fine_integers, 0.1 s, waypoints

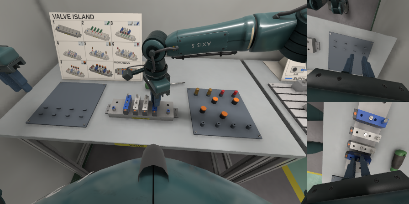R 438 -7 65, -1 0 -100, 91 41 -1, 15. L 415 410 155, 0 0 -100, 7 100 0, 24. Base. Head 0 48. Camera 108 0 428, 67 0 -74, 0 -100 0
43770,-720,6520,-17020,-26331,105,1472,41484,41040,15535,1134,31369,-54,2412,0,0,0,-1,8384

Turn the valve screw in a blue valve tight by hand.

43779,-695,6522,-7462,-30447,68,1472,41476,41032,15528,1136,31369,-51,2412,22,-48,3,-60,8352
